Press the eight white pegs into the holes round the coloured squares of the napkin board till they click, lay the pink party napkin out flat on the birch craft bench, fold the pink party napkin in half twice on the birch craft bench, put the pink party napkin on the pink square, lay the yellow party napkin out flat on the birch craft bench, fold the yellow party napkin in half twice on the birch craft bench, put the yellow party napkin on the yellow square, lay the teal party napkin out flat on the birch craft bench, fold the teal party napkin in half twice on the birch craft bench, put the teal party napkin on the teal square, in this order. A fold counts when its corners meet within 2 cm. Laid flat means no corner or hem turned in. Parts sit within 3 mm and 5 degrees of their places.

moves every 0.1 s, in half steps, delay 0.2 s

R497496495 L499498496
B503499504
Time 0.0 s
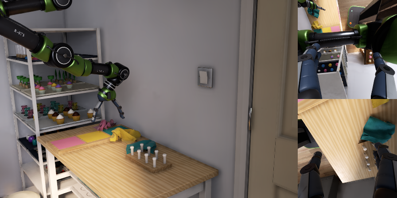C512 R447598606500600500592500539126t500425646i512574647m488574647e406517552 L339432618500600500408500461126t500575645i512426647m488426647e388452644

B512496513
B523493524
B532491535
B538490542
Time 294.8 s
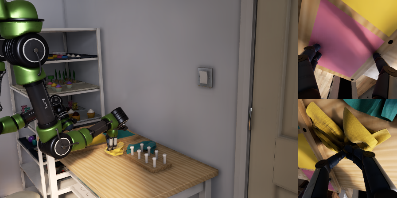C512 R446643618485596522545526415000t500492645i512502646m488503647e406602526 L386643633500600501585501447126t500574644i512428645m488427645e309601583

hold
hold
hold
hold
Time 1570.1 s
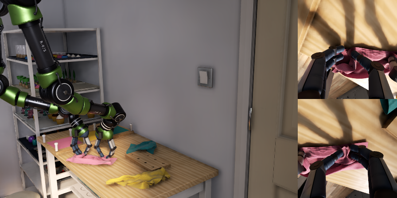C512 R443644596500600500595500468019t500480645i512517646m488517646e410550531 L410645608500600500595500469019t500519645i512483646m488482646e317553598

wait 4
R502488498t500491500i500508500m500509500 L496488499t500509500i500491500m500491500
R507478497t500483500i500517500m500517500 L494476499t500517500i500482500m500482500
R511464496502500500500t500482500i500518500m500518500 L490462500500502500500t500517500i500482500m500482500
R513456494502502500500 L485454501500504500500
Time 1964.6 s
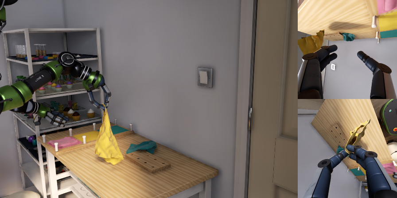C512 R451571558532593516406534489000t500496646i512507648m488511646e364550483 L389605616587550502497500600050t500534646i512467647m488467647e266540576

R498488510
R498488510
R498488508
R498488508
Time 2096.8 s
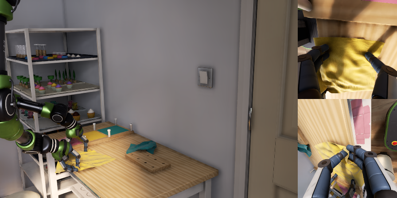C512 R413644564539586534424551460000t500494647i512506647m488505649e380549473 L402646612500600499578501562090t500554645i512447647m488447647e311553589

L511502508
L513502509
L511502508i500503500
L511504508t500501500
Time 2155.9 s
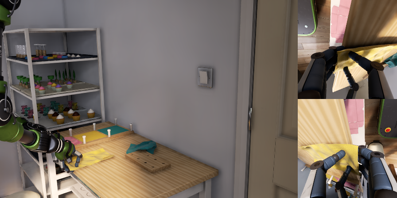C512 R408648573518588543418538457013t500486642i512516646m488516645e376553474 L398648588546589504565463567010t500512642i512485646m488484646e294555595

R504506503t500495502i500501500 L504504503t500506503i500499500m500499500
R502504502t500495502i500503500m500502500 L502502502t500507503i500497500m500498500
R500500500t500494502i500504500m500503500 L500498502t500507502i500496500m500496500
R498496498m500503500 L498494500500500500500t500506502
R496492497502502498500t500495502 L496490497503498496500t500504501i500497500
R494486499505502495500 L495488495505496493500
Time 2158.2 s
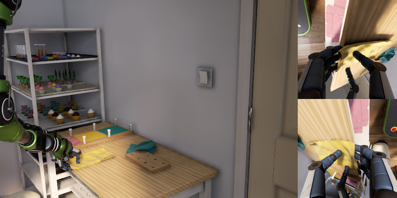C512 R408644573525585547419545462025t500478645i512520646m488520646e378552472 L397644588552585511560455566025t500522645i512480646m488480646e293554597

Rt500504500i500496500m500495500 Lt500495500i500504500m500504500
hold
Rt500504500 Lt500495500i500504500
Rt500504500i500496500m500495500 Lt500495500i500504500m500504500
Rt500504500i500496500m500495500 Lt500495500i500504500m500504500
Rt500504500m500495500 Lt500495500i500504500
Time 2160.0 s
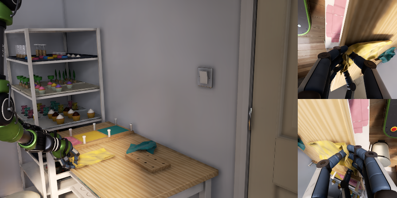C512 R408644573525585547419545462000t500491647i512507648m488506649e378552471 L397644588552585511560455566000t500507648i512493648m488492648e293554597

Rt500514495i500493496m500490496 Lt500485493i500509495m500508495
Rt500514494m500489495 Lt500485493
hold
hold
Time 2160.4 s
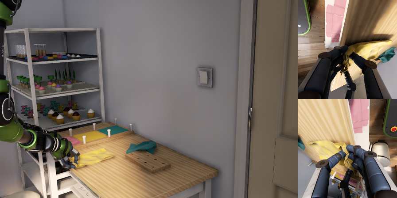C512 R408644573525585547419545462000t500491647i512506647m488506648e378552471 L397644588552585511560455566000t500506647i512494648m488493647e293554597

R502494502500500502500 L500494502
R503486505 L502486502498500502500
R505478507497500504500 L503478505497500504500
R507472507495498505500 L507470507495502505500
R507470507495498507500 L508470510495502507500
R506470509495498507500 L510468510495502507500
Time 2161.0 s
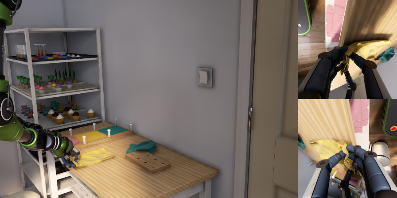C512 R408642573524585546419544461000t500491647i512506647m488506648e378552471 L398643588551585510560456566000t500506647i512494648m488493647e292554597

R508470510495498507500 L510468510495502507500
R510470510497498505500 L512468511495502505500
R512472513497498505500 L514470511495502505500
R516472513497498505500 L516472513497502505500
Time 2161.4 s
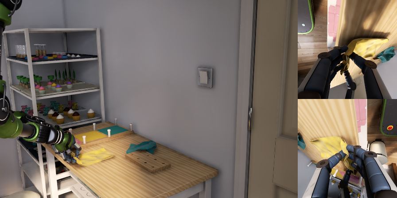C512 R410638575520588544418539459000t500491647i512506647m488506648e375551470 L399638590548588507563461567000t500506647i512494648m488493647e289554596

R517474516495498507500 L516472513496502507500
R521474516495498507500 L517474516496502507500
R521476516495498507500 L519476516495502505500
R523478517497498505500 L521480516495502505500
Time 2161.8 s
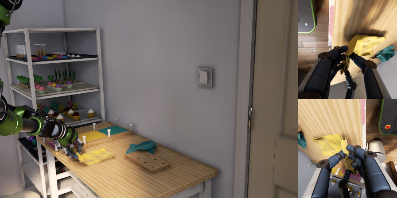C512 R412633577516589542417535457000t500491646i512506647m488506648e373552470 L401633592545589504565465567000t500506647i512493648m488493647e288553594

R523480517497498505500 L523482517495502505500
R525482517497498505500 L525482519495502507500
R525486517495498507500 L525484519495502507500
R525488517495498507500 L524488521496502507500
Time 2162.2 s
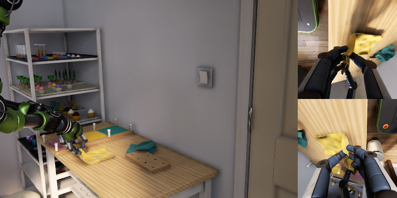C512 R416629580512591540416531455000t500491646i512506647m488506648e371552473 L405630594541591500567469568000t500506647i512493648m488493647e290554592

R525488519495498507500 L524490521497502505500
R525490517495498505500 L526490522497502505500
R527492520495498505500 L526490522495502505500
R525494519495498507500 L527492520495502507500
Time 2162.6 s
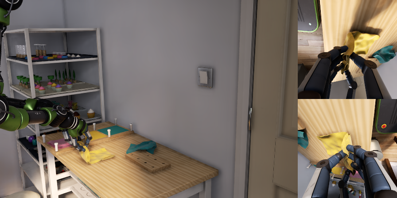C512 R420627583508593537415526453000t500492646i512506647m488506648e370554478 L409627598538593497569474567000t500506647i512494648m488493647e294555590

R527496518495498507500 L527496520495502507500
R527496518496496507500 L527500520496502507500
R529500518497498505500 L526502522497502505500
R529502520497498505500 L525502519495502505500
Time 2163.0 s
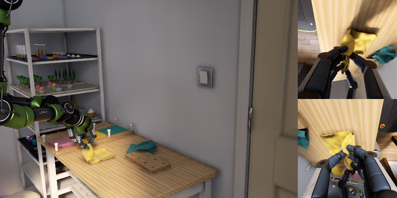C512 R424626586504594534415521452000t500492646i512506647m488506648e371555484 L414626601534594494571479567000t500506647i512494648m488493647e299556588

R527506520495498505500 L525504519495502505500
R527508520495498507500 L527506520495502507500
R525506519495498507500 L527508520496502507500
R525508517495498507500 L527508518496502507500
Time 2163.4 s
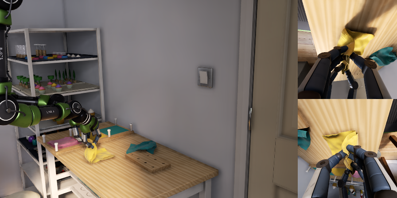C512 R429627590500595532415517450000t500492646i512506647m488506648e373556490 L418627605531595491572483567000t500506647i512494648m488493647e305557588

R525510517497498505500 L523510517497502505500
R523514517497498505500t500512495 L523512517495502505500
R521514516495498505500 L523514517495502505500
R521514516495498505500 L523514517495502505500
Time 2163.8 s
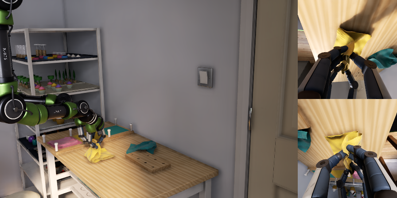C512 R434629593496596529415512448000t500492646i512506647m488506648e376557497 L423629608527596488574488566000t500506647i512494648m488493647e312557589

R522518514495498505500 L521516516497502505500
R522520514497498505500 L519518516497502505500
R520522514497498505500 L520520514497502505500
R520522514497498505500 L518522512495502505500
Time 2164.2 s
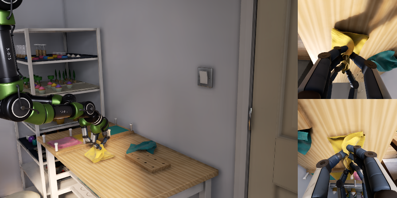C512 R437632596492596526416508447000t500492646i512506647m488506648e380557503 L427632611523596485575492566000t500506647i512494648m488493647e319557590

R520522514497498505500 L518524514497502505500
R516522511 L516524513
R515520509498500502500 L512520511
R509516506 L509516506498500502500
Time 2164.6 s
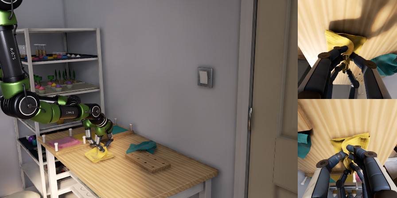C512 R441636598488596524416504446000t500492646i512506647m488506648e384556508 L430635613520596482576496565000t500506647i512494648m488493647e325556592

R505510503
hold
L500500500
hold
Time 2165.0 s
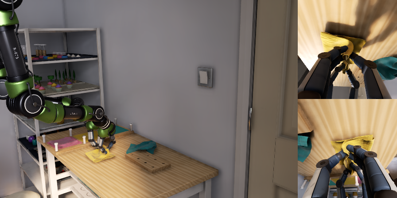C512 R443639600488596523416502446000t500492646i512506647m488506648e387556512 L432639615519596481576498565000t500506647i512494648m488493647e329555593

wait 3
R498498500
R498496500 L496498499
hold
hold
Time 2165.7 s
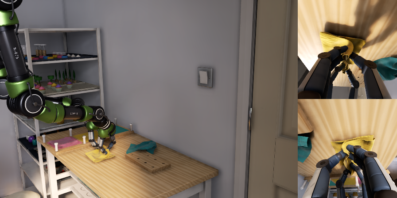C512 R443639600488596523416502446000t500492646i512506647m488506648e387556512 L432639615519596481576498565000t500506647i512494648m488493647e330555593

L498498498
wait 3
R498502500500498502500 L500502500
R498504500 L500504502500502500500
R498508502 L501508504500502502500
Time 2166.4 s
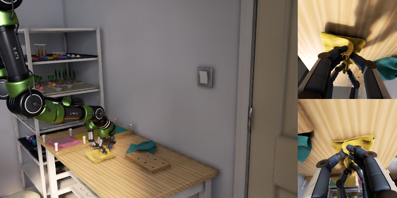C512 R443639600488596523416502446000t500492646i512506647m488506648e387556512 L432639615519596481576498565000t500506647i512494648m488493647e329555593

R500510502498498502500 L501510504500502502500
R500510502 L502510502
R500508500 L500510502
hold
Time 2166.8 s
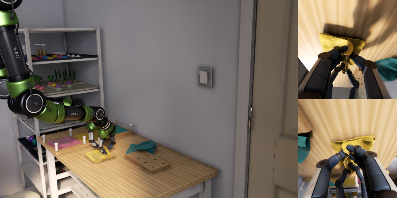C512 R443640600486596523417501445000t500492646i512506647m488506648e388556513 L432640615518597481577499564000t500506647i512494648m488493647e331555594

hold
hold
hold
R502498502t500509496i500495497m500492496 L500498500t500490495i500507496m500506497
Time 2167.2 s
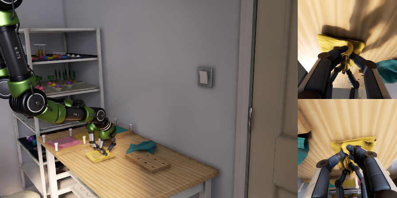C512 R443641600486597522417500445000t500492646i512506647m488506648e388555514 L432641616517597481577499564000t500506647i512494648m488493647e332555594

R504498503t500495499i500508500m500506499 L504498503t500505499i500494499m500493500
R507496505t500480500i500522500m500522499 L505498505t500522499i500479499m500479500
R509496506t500474500i500525500m500523499 L507496505t500527499i500475499m500475499
R509494506i500521499m500523499 L507496505500502502500t500524500i500478500
R509496504t500489499 L507496505m500489499
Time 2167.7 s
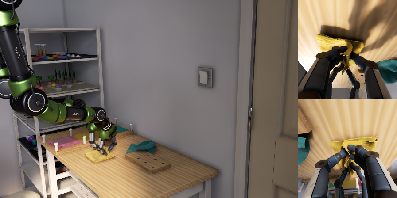C512 R444641601486597522417500445007t500487646i512512647m488511647e389555514 L433641616517597481577499564005t500511646i512489647m488488647e333555594

R509496504 L509496508i500495500m500495500
R511496506i500502500 L509496506
R511496506 L509496506
R511496508 L509496506
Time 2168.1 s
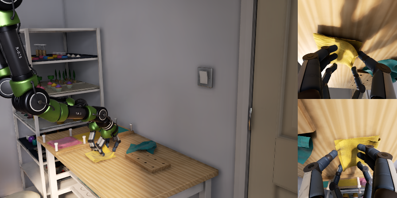C512 R445641602486597522417500445049t500466646i512533646m488532646e390555516 L434641617516597480577500563049t500534646i512468647m488468646e335554595

R511498508 L509496506
R509498508 L509498506
R505498505 L507498505
R504498503 L505496505
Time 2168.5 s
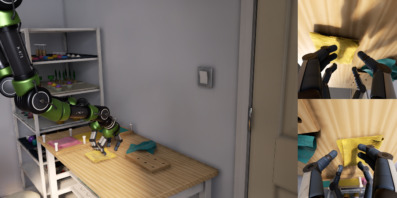C512 R448640603486597522417500445050t500466645i512533646m488533646e392554518 L436641618516597480577500563050t500534646i512467647m488467646e337553596

hold
hold
hold
hold
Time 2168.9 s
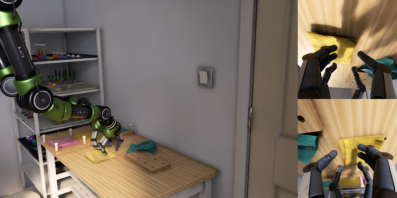C512 R449640604486597522417500445050t500466645i512533646m488533646e393554519 L438640619516597480577500563050t500534646i512467647m488467646e338553597

hold
R498496500 L498498500
R498494498 L496494499
R496492497 L494490499
R495492497 L494486499
R495492497 L494484499
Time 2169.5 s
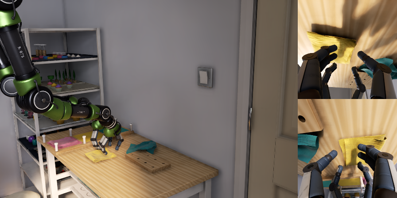C512 R449640604486597522417500445050t500466645i512533646m488533646e393554519 L437640619516597480577500563050t500534646i512467647m488467646e338553596

R495494497 L494484501
R495494497 L492486500
R495494495 L492486500
R495494495 L490486500
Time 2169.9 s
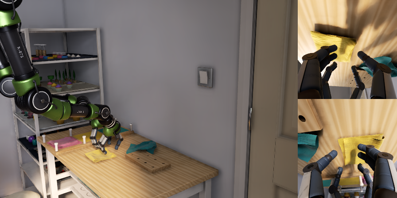C512 R448639604486597522417500445050t500466645i512533646m488533646e392554518 L437638620516597481577500563050t500534646i512467647m488467646e336554596

R493496495502502498500 L488490500
R493496496503502496500 L486492499
R491498496503502496500 L484494499
R493496496503502496500 L484496499502498498500
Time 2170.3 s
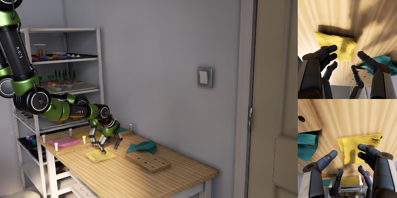C512 R447638603486596522416501445050t500466645i512533646m488533646e391555517 L435636620516597480577500563050t500534646i512467647m488467646e334554596

R491498496503502496500 L484496499
R493498496503502495500 L484498497
R493498496503500495500 L484496497
R493498496503500495500 L484498497
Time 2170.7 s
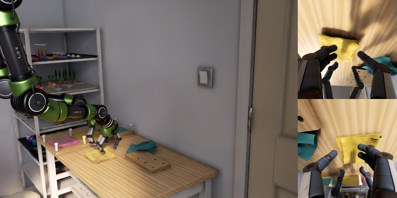C512 R446638603489596524416504446050t500466645i512533646m488533646e389555515 L433635620517597481577499564050t500534646i512467647m488467646e331555595

R493498495503502496500 L484496499502500500500
R491500494503502496500 L486496499
R491500494505502497500 L484496499502500498500
R493500495505502495500 L482498498
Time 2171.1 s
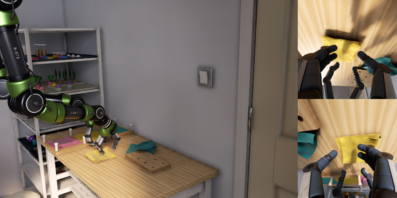C512 R445638602492596526416507447050t500466645i512533646m488533646e388556513 L430635620517597482577498564050t500534646i512467647m488467646e328555594

R493498496 L482498497
R493498496503500495500 L484496497
R491498496 L484498497502498500500
R491500496503502496500 L484498499
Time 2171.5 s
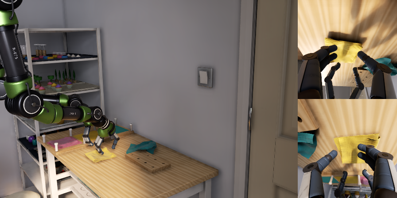C512 R444638602494596528415510448050t500466645i512533646m488533646e386556511 L428634619518597483577497564050t500534646i512467647m488467646e325556593

R493500495503502496500 L484498497
R493498495503502495500 L484496497502500498500
R493498495503502495500 L484496497
R491498494503502495500 L482496497
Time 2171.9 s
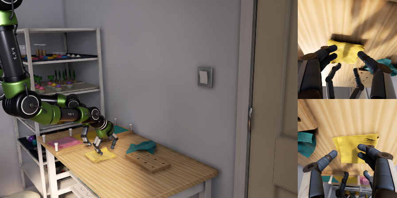C512 R443638601496596529415513448050t500466645i512533646m488533646e385556509 L425634619518597484576497565050t500534646i512467647m488467646e323556592

R491500496505502495500 L482498498502500500500
R491500496 L484496499
R493502496503500496500 L486496499
R495504497 L484496497502500498500
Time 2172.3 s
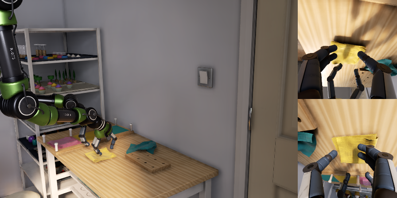C512 R442638600500595532415516450050t500466645i512533646m488533646e383557507 L423634619518597485576496565050t500534646i512467647m488467646e320557591

R495506497500500498500 L482498497
R496506497 L484496497
R496504497 L484496499
R498504498 L484496499502498500500
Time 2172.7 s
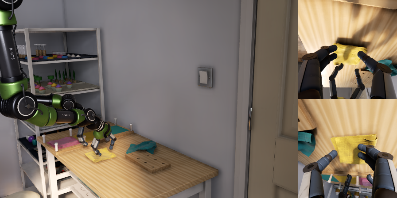C512 R441639600501595532415518450050t500466645i512533646m488533646e382557506 L420633619519597486576495565050t500534646i512467647m488467646e317557590

R498504498 L484498499
R500506498 L484496497
L484496497502500498500
R500506500 L484498497
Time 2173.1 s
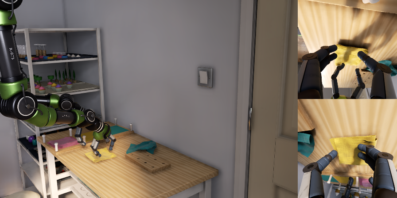C512 R441640600501595532415518450050t500466645i512533646m488533646e382557506 L418633619519597487576494565050t500534646i512467647m488467646e315557590

R498506500 L484498499
R498506500 L484496499
R498504500 L484496499
R498504498 L484496497502500500500
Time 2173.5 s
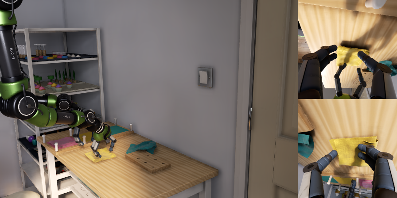C512 R441641600501595532415518450050t500466645i512533646m488533646e383557507 L415633618519597488576493565050t500534646i512467647m488467646e312557589

hold
R500502498
hold
hold
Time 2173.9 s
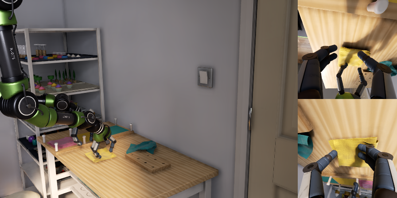C512 R441642600501595532415518450050t500466645i512533646m488533646e383557507 L413632618519597488576493565050t500534646i512467647m488467646e310557588

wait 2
R500500500
R502500502
R504500503
R504498503
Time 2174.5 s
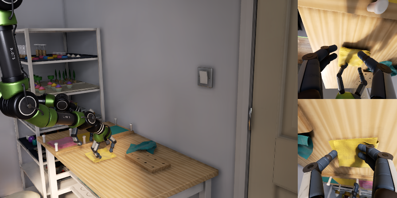C512 R441642600501595532415518450050t500466645i512533646m488533646e383557507 L413632618519597488576493565050t500534646i512467647m488467646e310557588

R505498503
R505498503
hold
R504500503
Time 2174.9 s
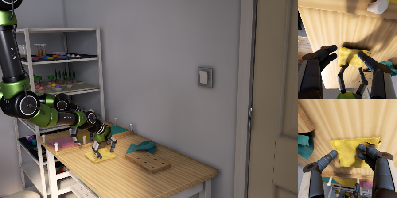C512 R442642601501595532415518450050t500466645i512533646m488533646e384556508 L413632618519597488576493565050t500534646i512467647m488467646e310557588

R504500503
R504498503
R504498501
R502498500
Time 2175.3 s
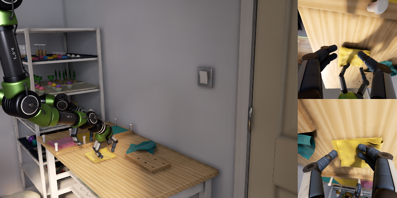C512 R443642601501595532415518450050t500466645i512533646m488533646e384556509 L413632618519597488576493565050t500534646i512467647m488467646e310557588

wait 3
R498500500
R500502500
R500504500
hold
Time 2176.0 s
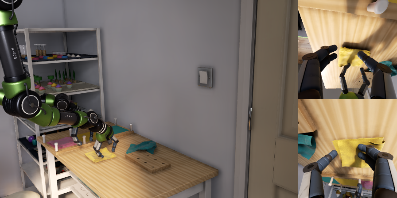C512 R444642602501595532415518450050t500466645i512533646m488533646e385556509 L413632618519597488576493565050t500534646i512467647m488467646e310557588

R502500502
hold
R504498503
R504498503
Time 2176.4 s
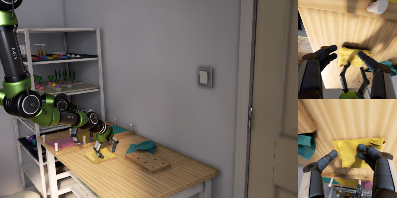C512 R444643602501595532415518450050t500466645i512533646m488533646e385556510 L413632618519597488576493565050t500534646i512467647m488467646e310557588

R504498503
R502500502
R502500502
R504500503
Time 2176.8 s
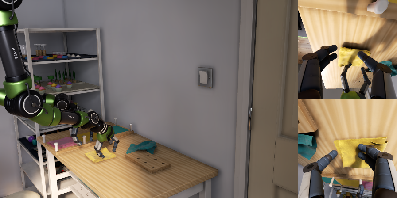C512 R445643602501595532415518450050t500466645i512533646m488533646e386556511 L413632618519597488576493565050t500534646i512467647m488467646e310557588

hold
R504498501
R502498500
hold
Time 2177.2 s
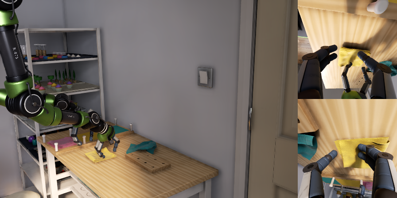C512 R445643603501595532415518450050t500466645i512533646m488533646e386556512 L413632618519597488576493565050t500534646i512467647m488467646e310557588

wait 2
R500500500
R502500500
R504500501
R504500501
